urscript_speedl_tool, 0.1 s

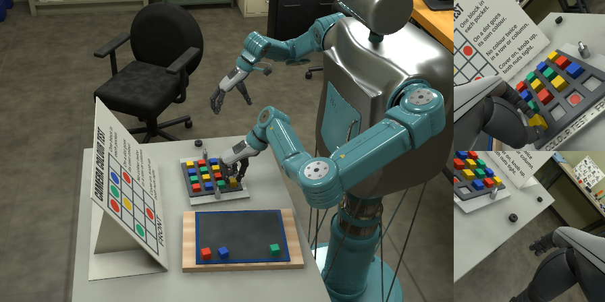R 35 946 1514, 10 99 3, -95 11 -30, 96, tips 15 -12 123, 21 106 124, 4 106 125. L 34 985 1180, 0 100 0, 97 0 23, 7, tips 15 -32 124, 15 -62 125, 7 -45 63. Base. Camera 1024, 1 60 80, 100 -2 0

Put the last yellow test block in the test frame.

speedl(in_tool([0.000, 0.000, 0.000, 0.00, 0.00, 0.00]), a=5) # right
rq_move(0) # right
set_thumb([0.000, 0.000, 0.000]) # right
set_index([0.000, 0.000, 0.000]) # right
set_middle([0.000, 0.000, 0.000]) # right
speedl(in_tool([0.000, 0.000, 0.000, 0.00, 0.00, 0.00]), a=5) # left
rq_move(255) # left
set_thumb([-0.005, 0.097, 0.035]) # left
set_index([-0.015, -0.102, 0.038]) # left
set_middle([0.000, 0.000, 0.000]) # left
set_base([0.000, 0.000, 0.00])
